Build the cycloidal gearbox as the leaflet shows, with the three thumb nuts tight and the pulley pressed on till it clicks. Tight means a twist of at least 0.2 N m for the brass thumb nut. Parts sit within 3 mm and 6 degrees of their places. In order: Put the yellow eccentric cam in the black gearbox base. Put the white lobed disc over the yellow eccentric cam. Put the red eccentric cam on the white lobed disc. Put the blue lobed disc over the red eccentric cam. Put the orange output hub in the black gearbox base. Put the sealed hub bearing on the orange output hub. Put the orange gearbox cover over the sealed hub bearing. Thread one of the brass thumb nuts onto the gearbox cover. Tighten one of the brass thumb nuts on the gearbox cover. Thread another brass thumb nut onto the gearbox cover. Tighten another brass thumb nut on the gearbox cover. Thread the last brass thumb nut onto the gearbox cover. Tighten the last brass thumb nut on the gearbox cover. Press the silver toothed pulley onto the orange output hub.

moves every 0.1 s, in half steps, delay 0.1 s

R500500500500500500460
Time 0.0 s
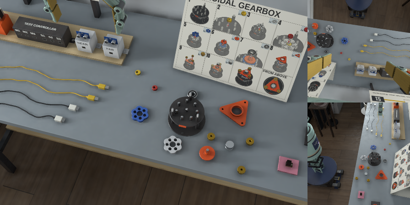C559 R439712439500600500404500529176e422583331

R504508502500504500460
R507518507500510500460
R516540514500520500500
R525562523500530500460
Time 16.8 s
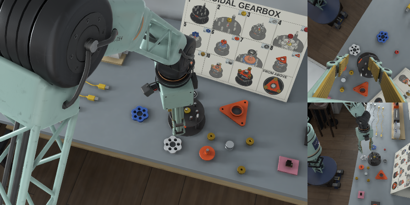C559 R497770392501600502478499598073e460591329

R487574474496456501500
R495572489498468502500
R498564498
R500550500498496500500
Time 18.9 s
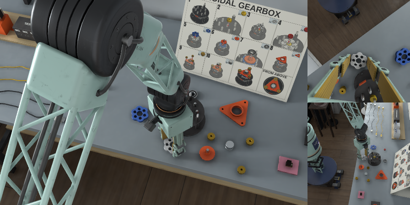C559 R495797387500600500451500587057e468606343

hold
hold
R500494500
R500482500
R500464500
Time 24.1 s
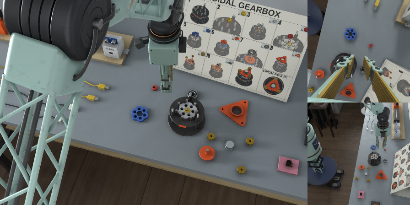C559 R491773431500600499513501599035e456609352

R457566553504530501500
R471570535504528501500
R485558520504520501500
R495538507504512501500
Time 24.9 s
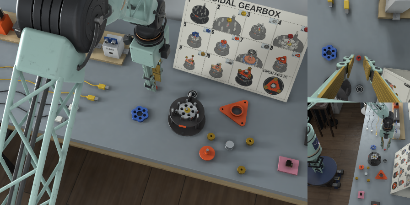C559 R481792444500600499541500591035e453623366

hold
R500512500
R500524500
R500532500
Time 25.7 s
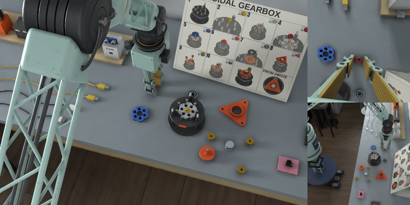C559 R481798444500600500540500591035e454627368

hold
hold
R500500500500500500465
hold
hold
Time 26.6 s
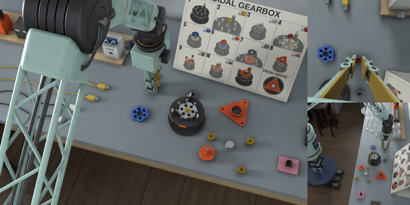C559 R481798443500600500540500591019e454627368

R502484500500488500500
R502470498500470500500
R505462495500446500500
R507456491500432500500
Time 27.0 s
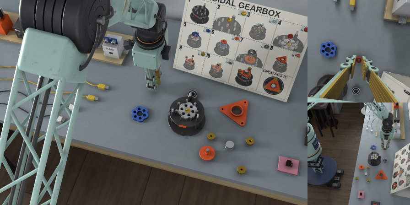C559 R481794443500600500525500597019e453624366

R512456485500426502500
R515460480498426502500
R519466478498426500500
R519468474498426500500
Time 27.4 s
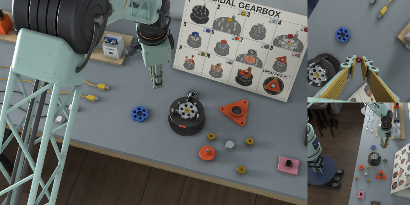C559 R484785440500600501472499596019e454618361

R522470473498426500500
R524470471498426500500
R526474469498426500500
R526478469498426500500
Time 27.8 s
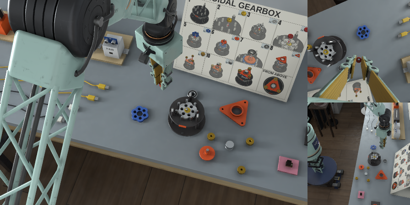C559 R489778434500600501425500567019e455612356

R526478469498426500500
R526478467498426500500
R527482465498428500500
R527482465498426500500
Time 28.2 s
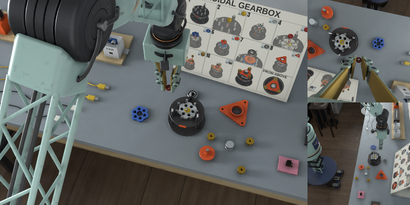C559 R494774427500600500402500518019e458608350

R529482465500426500500
R529486465498426500500
R529490465498426500500
R529494465498426498500
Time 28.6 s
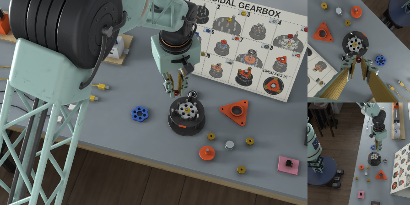C559 R500770420499600500407500464019e461604345

R529500465500426498500
R524512469500426500500
R522526473498426500500
R514534482498434500500
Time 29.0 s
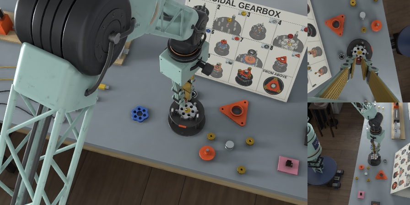C559 R506772413499600501439500420019e464602341

R507532493498448498500
R502522498500468498500
R500510500500486498500
R500502498
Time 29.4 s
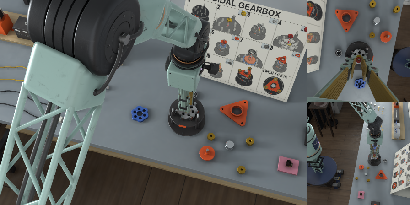C559 R507777411500600500468500405019e467605342

hold
hold
R500504500500498500500
R500508498
R500512498
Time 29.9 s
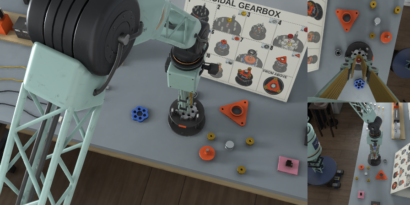C559 R507778411500600500469500405019e467605343

R500514500
R500516500
R500514500
hold
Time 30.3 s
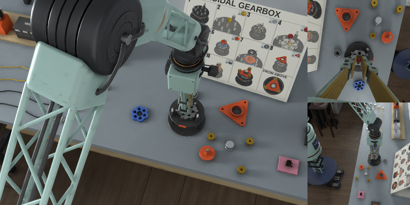C559 R507780411500600500470500405019e468607344

hold
R500502500500500500510
R500502500500500500505
hold
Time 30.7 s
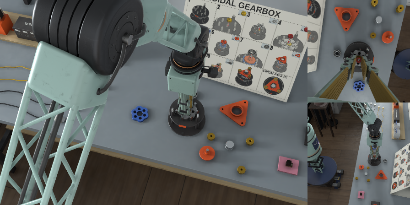C559 R507781411500600500470500405019e468607344

hold
R500496500
R500486500
R500474500
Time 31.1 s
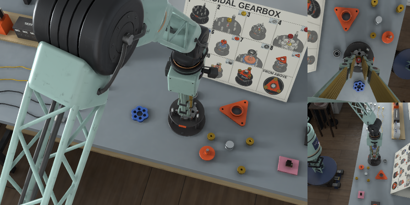C559 R507781411500600500470500405024e468607344

R500458500
R498450500500504502500
R486454502500522502500
R469468506500540500540
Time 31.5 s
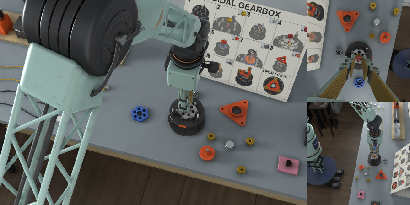C559 R507773411500600501469501405024e466603340

R446492509498558500540
R432506511498568500540
R428518515500572502540
R424522512500572502536
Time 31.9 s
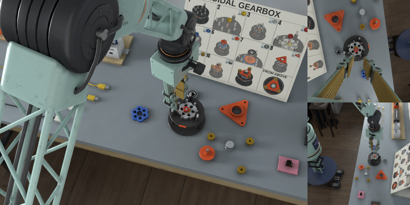C559 R497770412501600500435501424043e459600340

R426524513500572502500
R428528513500572502500
R432534511500572502500
R436540512502572502500
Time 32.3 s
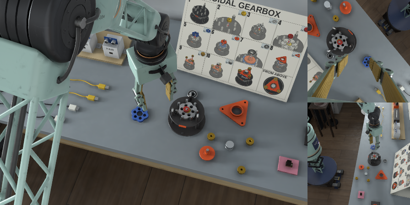C559 R482775415501600500405501468078e452601345

R442550511502572502500
R455560508500572502500
R471558504500560502500
R486542502502540502500
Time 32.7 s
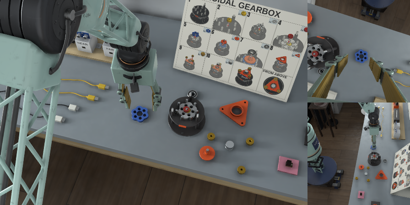C559 R470786417501600500402501521078e446605352

R496522499502522502500
hold
R500502500
hold
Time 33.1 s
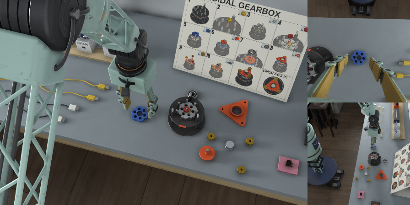C559 R468792418500600499408500540078e447609356

hold
R500508500
R500518500
R500526500
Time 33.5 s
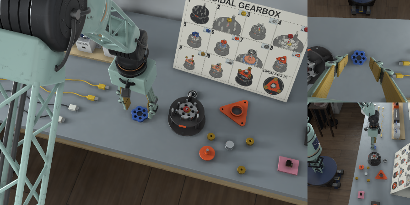C559 R468793418500600500408500540078e447609356

R500526500
R500518500
hold
hold
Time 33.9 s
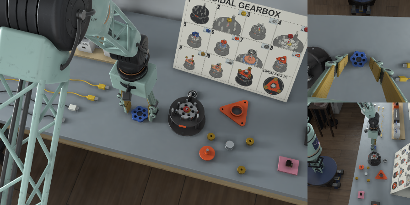C559 R468797418500600500408500540078e448613359

R500500500502500498472
hold
R498500500500500500500
hold
